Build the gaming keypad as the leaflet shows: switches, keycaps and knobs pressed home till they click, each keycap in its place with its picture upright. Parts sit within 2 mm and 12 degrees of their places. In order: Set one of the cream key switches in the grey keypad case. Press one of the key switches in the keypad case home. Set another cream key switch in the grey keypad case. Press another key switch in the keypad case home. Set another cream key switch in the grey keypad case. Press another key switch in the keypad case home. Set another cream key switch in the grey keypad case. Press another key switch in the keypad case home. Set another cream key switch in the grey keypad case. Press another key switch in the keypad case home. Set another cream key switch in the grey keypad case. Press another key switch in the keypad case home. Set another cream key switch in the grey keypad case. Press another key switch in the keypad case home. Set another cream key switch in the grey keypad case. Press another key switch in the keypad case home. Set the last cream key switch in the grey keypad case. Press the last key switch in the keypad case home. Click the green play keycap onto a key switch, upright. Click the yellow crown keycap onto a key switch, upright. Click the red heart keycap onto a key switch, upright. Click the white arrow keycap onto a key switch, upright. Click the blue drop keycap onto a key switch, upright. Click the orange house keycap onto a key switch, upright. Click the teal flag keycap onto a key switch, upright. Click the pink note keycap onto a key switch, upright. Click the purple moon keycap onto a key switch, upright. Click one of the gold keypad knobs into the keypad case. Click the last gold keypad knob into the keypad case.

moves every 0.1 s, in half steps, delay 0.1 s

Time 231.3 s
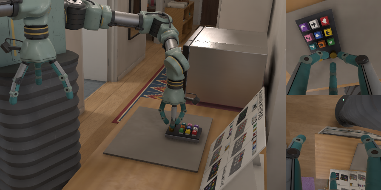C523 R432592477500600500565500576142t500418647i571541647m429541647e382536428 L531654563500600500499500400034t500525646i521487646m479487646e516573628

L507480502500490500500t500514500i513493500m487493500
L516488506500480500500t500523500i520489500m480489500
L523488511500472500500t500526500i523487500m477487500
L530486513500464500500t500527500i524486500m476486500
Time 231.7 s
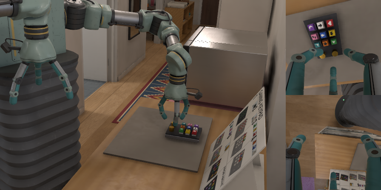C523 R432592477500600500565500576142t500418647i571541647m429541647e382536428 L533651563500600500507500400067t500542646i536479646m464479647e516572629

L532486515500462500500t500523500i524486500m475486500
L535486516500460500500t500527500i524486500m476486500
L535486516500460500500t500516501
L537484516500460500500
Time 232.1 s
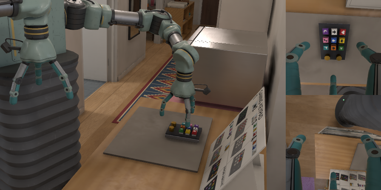C523 R432592477500600500565500576142t500418647i571541647m429541647e382536428 L540649566500600500531500405137t500576647i566462647m434461647e516572630

L537484516500460500500t500505499
L536486514500460498500t500503499
L536486514501462498500t500501499
L536486514502462500500
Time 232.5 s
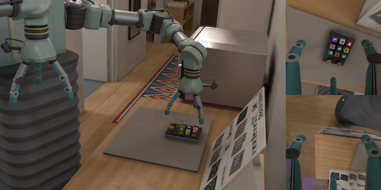C523 R432592477500600500565500576142t500418647i571541647m429541647e382536428 L548647569500600500557500418142t500582647i571459647m429459647e516571630

L537486516500462500500
L535486516500460500500
L535484516500460498500
L535482516500460500500
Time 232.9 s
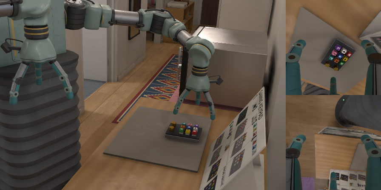C523 R432592477500600500565500576142t500418647i571541647m429541647e382536428 L556645572500600500576500435142t500582646i571459647m429459647e516571629

L535484516500462500500
L532484515500462500500
L530484513501466498500
L523486511501474498500
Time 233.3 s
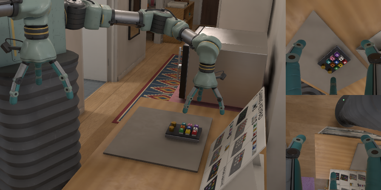C523 R432592477500600500565500576142t500418647i571541647m429541647e382536428 L563642575500600500589500455142t500582646i571459647m429459647e516570628

L514490507500482498500
L505494505500490500500
hold
hold
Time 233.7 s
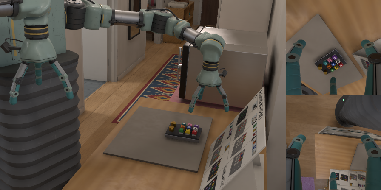C523 R432592477500600500565500576142t500418647i571541647m429541647e382536428 L565641576500600500593500463142t500582646i571459647m429459647e517570627

hold
hold
hold
hold
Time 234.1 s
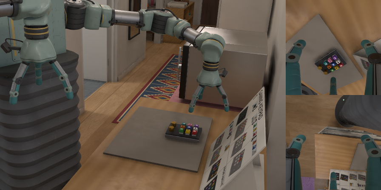C523 R432592477500600500565500576142t500418647i571541647m429541647e382536428 L565642576500600500593500463142t500582646i571459647m429459647e517570627

hold
hold
hold
hold
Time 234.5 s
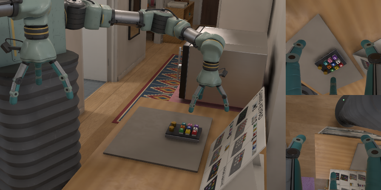C523 R432592477500600500565500576142t500418647i571541647m429541647e382536428 L565642576500600500593500463142t500582646i571459647m429459647e517570627

done
